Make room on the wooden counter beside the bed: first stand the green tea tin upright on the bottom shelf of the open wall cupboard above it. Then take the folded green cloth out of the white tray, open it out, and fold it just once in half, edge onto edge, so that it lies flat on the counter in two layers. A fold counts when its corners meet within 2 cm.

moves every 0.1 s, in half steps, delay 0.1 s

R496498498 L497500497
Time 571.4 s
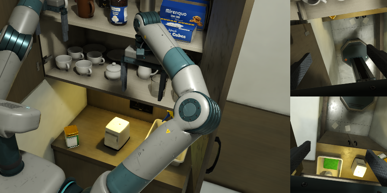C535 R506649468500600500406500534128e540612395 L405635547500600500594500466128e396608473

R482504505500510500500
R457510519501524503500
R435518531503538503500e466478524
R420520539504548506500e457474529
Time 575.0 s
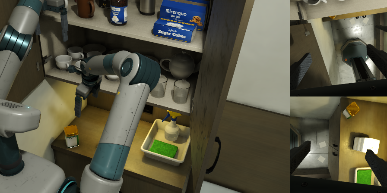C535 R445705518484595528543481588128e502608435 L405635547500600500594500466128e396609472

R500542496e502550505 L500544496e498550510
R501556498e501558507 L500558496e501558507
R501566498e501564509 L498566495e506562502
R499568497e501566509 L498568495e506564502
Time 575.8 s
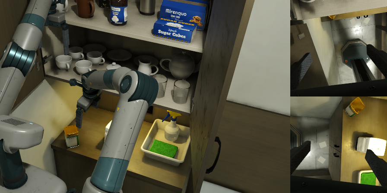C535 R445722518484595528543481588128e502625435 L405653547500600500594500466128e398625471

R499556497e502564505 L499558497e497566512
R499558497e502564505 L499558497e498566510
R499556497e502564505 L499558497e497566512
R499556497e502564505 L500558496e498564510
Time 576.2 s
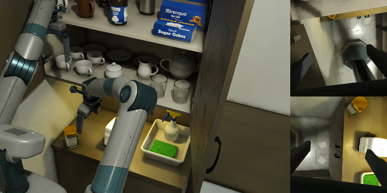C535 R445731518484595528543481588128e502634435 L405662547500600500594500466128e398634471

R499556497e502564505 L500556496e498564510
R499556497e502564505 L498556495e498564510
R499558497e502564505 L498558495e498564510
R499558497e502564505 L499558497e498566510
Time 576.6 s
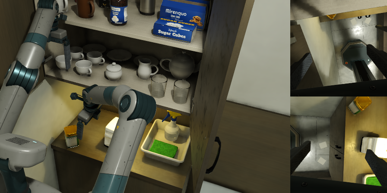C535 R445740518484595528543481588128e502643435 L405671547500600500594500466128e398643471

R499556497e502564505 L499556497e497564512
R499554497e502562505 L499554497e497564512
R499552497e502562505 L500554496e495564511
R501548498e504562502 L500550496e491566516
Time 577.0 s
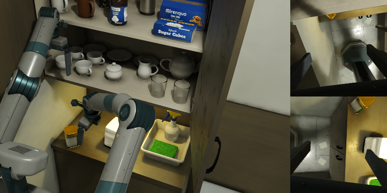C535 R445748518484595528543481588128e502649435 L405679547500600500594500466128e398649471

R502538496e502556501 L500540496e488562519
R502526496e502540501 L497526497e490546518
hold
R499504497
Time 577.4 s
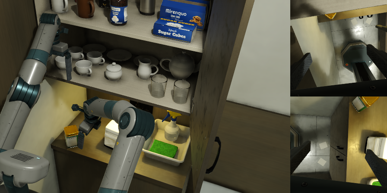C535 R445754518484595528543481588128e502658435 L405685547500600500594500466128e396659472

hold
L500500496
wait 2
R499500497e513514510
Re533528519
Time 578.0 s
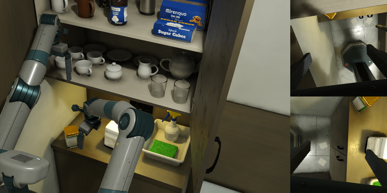C535 R445754518484595528543481588128e502658435 L405685547500600500594500466128e396659472

Re553544529
Re563556536
Re566564539
Re565570541
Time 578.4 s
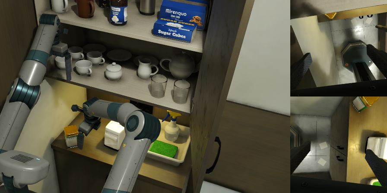C535 R445754518484595528543481588128e510665439 L405685547500600500594500466128e396659473

Re564574543
Re559578545
Re556584546
Re550588546
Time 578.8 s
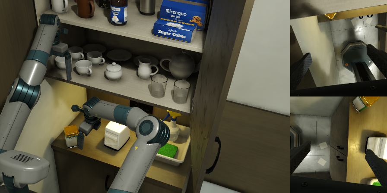C535 R445754518484595528543481588128e520675445 L405685547500600500594500466128e396659472

Re545592548
R492510509501504503500e536598553
R473536536504516511500e513596560
R453562564507528518500
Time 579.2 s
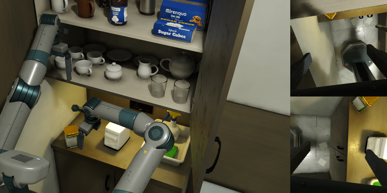C535 R444756519483594529545481587128e525689452 L405685547500600500594500466128e396659472

R439580585509536524500
R434586593512540527500
R431588594512540527500
R431590594514542528500
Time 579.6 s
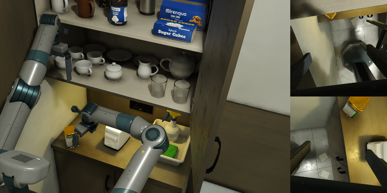C535 R435768533478590537564484576128e520699461 L405685547500600500594500466128e396659472

R429590594514540528500
R427592593514542528500
R427594593514540528500
R429596594514542528500
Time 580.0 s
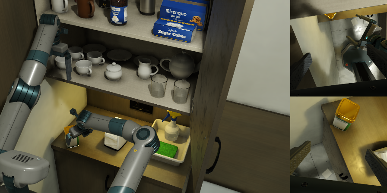C535 R425782548475584548580490559128e511710470 L405685547500600500594500466128e396659472

R431594594514540528500
R440582583513536525500e433582543
R458554556510526517500
R477526529
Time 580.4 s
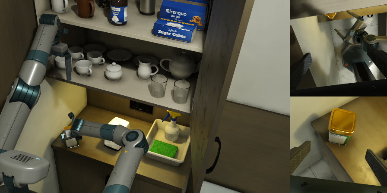C535 R415796561475578557591499542128e501722477 L405685547500600500594500466128e396659472

R492508509505506504500
hold
hold
hold
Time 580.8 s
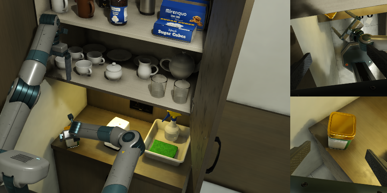C535 R414797562475577559592500539128e500723478 L405685547500600500594500466128e396659472

R494522519
R488546538
R481568553
R479576559
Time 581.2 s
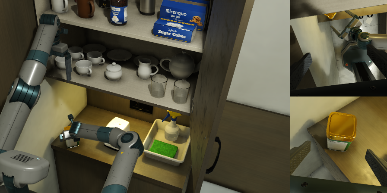C535 R413802567475577559592500539128e496728480 L405685547500600500594500466128e396659472

R477574558
R478570551
R480564546
R484558543502500501481
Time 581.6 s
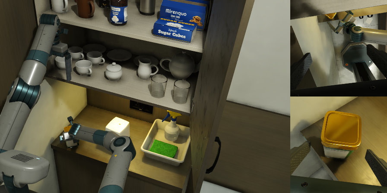C535 R409814576475577559592500540128e488738482 L405685547500600500594500466128e396659472

R485552539
R485544535502500501460
R490534524502500501460
R494520515502500501460
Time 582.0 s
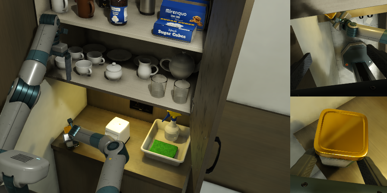C535 R407820582474576559592500540074e482745483 L405685547500600500594500466128e396659472

R498518506500500500490
R499518502498500499490
R499518502498500499490
hold
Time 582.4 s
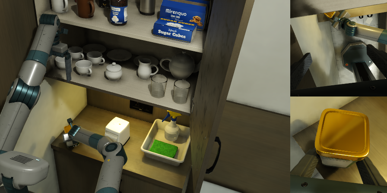C535 R407820582474576560592500540073e481746483 L405685546500600500594500466128e396659473

hold
hold
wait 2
R499486497e495486502
R501454492
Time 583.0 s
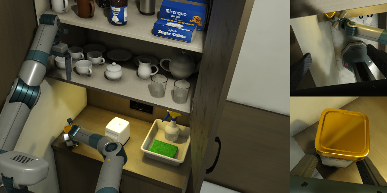C535 R407820582474576560592500540073e481746483 L405685546500600500594500466128e396659473

R505422485498502499500
R508390475
R519378456502506501500
R534380441500508500500
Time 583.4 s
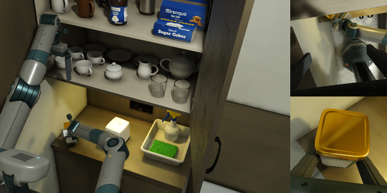C535 R407808580475577559592500539073e484736483 L405685548500600500594500466128e396659472

R548382429500514500500
R562384422500516500500e576402470
R571384415500518500500e580396461
R578382410500520500500e582394452
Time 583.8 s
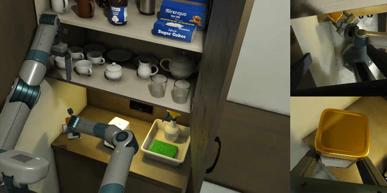C535 R415791569480576561595500531073e496721478 L405685547500600500594500466128e396659472

R578380405500520500500e577398448
R578378405500520500500e572402444
R576374411498522499500e565406441
R574370419498522499500e556408437
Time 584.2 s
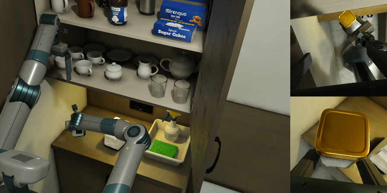C535 R425775557485576563597500523073e505708472 L405685547500600500594500466128e396659472

R572364429498524499500e546410435
R572358440500526500500e537410433
R571354446500526500500e531414433
R572352448500526500500e527418431
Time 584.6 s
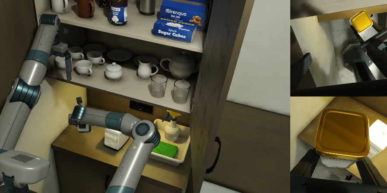C535 R438753546495577564600500508073e514691460 L405685547500600500594500466128e396659472

R573352451500526500500e523424432
R574350454500528500500e519428432
R575352456500528500500e515432435
R577352459500528500500e510436437
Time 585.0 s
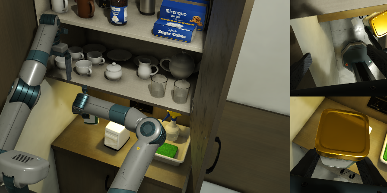C535 R449731539503577564600500495073e517679449 L405685547500600500594500466128e396659472

R576352465500528500500
R574352469500528500500
R573352473500530500500
R574356475501528498500
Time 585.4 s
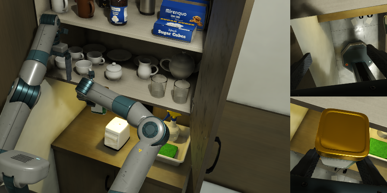C535 R459712535511577563598500482073e518672442 L405685547500600500594500466128e396659472

R577370488501526498500
R582390503501522498500
R583426529
R585458556503510499500
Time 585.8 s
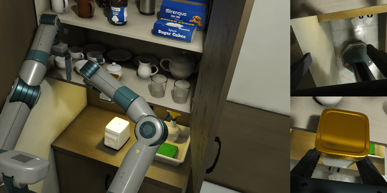C535 R473691535520577560595500468073e515665436 L405685547500600500594500466128e396659472

R583484575
R585496587
R582502588
R576504585
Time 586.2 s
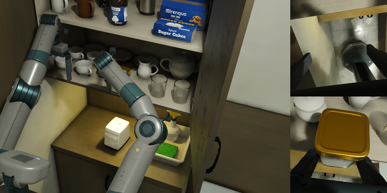C535 R486690547521577560594500466073e515669441 L405685547500600500594500466128e396659472

R562512573
R545516557
R526514535
R514508517e494510513
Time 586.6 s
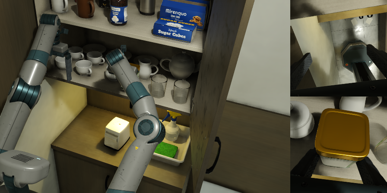C535 R494692557522577560594500466073e514674446 L405685547500600500594500466128e396659472

Re495504507
hold
hold
hold
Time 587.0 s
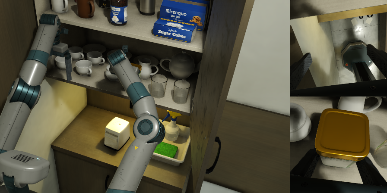C535 R495693558522577561594500466073e514674446 L405685547500600500594500466128e396659472

hold
hold
R498496495
R496494494
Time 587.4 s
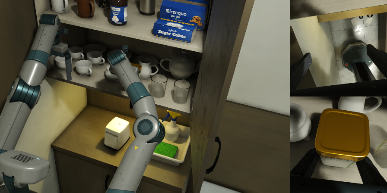C535 R495693558522577560594500466073e514674446 L405685547500600500594500466128e396659472

hold
hold
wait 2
R497500497
R497506497
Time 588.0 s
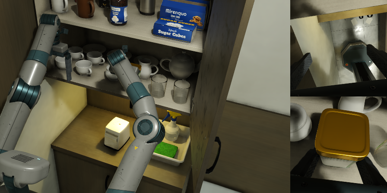C535 R495693558522577561594500466073e514674446 L405685547500600500594500466128e396659472

R498510495
R500514496
R500514496
R499514497
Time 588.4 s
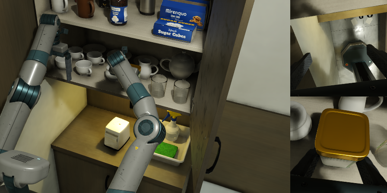C535 R495695558522576561594500466073e516674446 L405685547500600500594500466128e396659472

R499514497
R499496497
hold
hold
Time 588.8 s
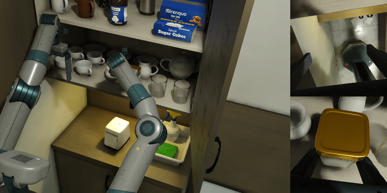C535 R495695558522576561594500466073e516675446 L405685547500600500594500466128e396659472

hold
hold
hold
R497498497500500500535
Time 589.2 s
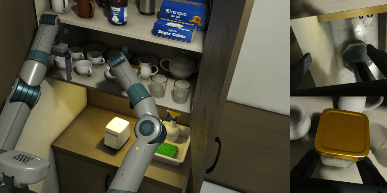C535 R495695558522576561594500466073e516675446 L405685547500600500594500466128e396659472

hold
R499496497
hold
hold
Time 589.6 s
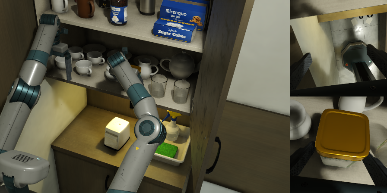C535 R495695558522576561594500466108e515675446 L405685547500600500594500466128e396659472

hold
R498496490
R491492475
R484486452
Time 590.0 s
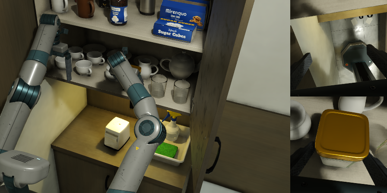C535 R495695557522577561594500466108e516674446 L405685547500600500594500466128e396659472

R473480425
R467478405
R462478390
R459482382
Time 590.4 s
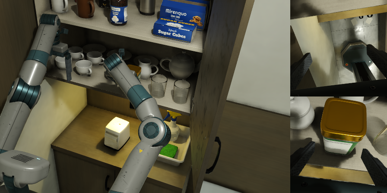C535 R490692545522576561594500466108e520670438 L405685547500600500594500466128e396659472

R457488377
R458494386
R468496417
hold
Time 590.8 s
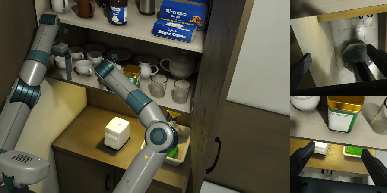C535 R484690529522576561594500466108e525666429 L405685547500600500594500466128e396659473

hold
hold
hold
hold
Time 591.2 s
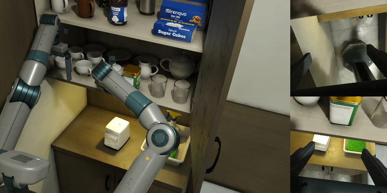C535 R484691527522576561594500466108e525666428 L405685547500600500594500466128e396659473

hold
hold
R498496495
hold
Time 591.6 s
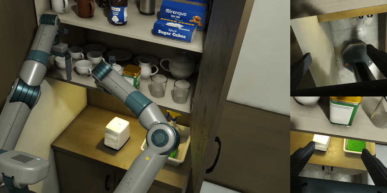C535 R484690526522577561594500466108e525666428 L405685547500600500594500466128e396659473

hold
R479542498497502501500e498506510
R461586499
R448626499495504502500
R445640500493504501500
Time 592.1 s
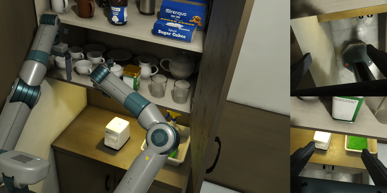C535 R480700526522577560594500465108e525667430 L405685547500600500594500466128e396659473

R448646499492504503500
R452650499492504503490e495538552
R460652502e494542554
R469654506494502504486e495548557
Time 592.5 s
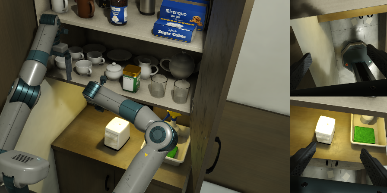C535 R472723527523580556593500463098e524672437 L405685547500600500594500466128e396659473

R477654512494502504500
R486656518492502503490
R492656518492502503500
R499654522493502501491
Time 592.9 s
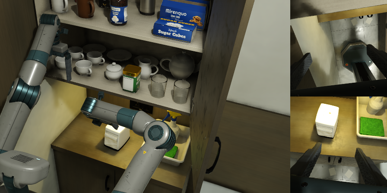C535 R470746530522582553592500462079e524681446 L405685547500600500594500466128e396659473

R509646524493502501500e505574554
R522636529493502501500
R538622538493502501500
R554612547491500501500
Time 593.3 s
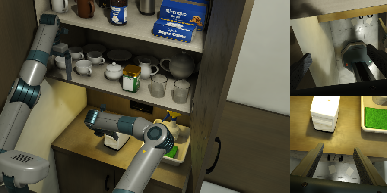C535 R472768534522584549592499460070e525692454 L405685547500600500594500466128e396659472

R575600558490500498500
R589590567490500498500e523572523
R604580571490498498500
R612570573489498500491
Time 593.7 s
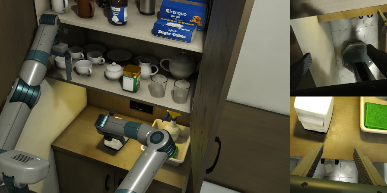C535 R485783544523587544592496461070e529703458 L405685547500600500594500466128e396659472

R622562570488496502500
R630554567488496503489
R635546565488496508500
R639540562487496510491
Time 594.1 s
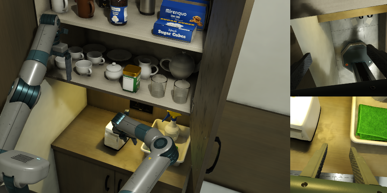C535 R504793555520590538593495463051e534714458 L405685547500600500594500466128e396659472

R640536560486496512500
R632538557486496512497
R615548547487496510500
R590562534490496509500
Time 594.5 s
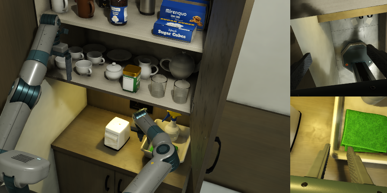C535 R524799564514594531594498465039e535724461 L406685547500600500594500466128e396659472

R565578521492498508500
R545584511495498507500
R526564505
R513538501
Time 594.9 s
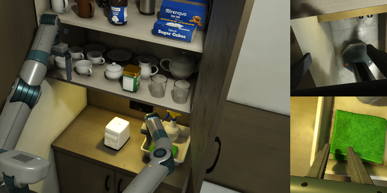C535 R533811567509596527594500466039e532735464 L405685547500600500594500466128e396659472

hold
hold
hold
hold
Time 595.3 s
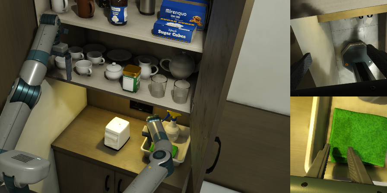C535 R534813567509596527594500466039e532736464 L405685547500600500594500466128e396659472

hold
hold
hold
R498498499
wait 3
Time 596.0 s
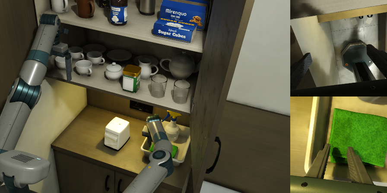C535 R534813568509596527594500466039e532736464 L405685547500600500594500466128e396659472

hold
R498514499
R497530501
R497544503
R497546503
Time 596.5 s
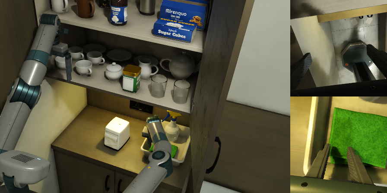C535 R534817568509596527594500466039e531738465 L405685547500600500594500466128e396659472

R497538501
R496528498
R497514497
hold
